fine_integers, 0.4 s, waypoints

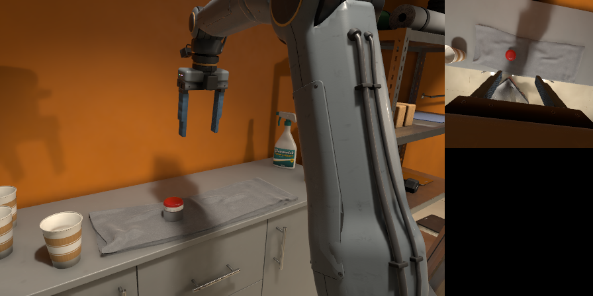R 402 -514 1161, 10 -11 -99, -70 -71 0, 92. Camera 190 274 1349, 17 -94 -28, -98 -19 3
40195,-51397,116091,28432,-11717,2069,9215

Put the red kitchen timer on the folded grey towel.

done
